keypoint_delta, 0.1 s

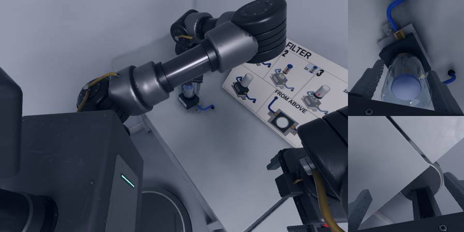R 204 415 69, 0 100 0, 4 0 -100, 110. L 30 589 525, 1 100 0, 99 -1 -16, 65. Base. Camera 1524, -5 83 55, 100 6 0

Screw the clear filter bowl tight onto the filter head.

R500500500 L500500500500500501500500499 B500500500
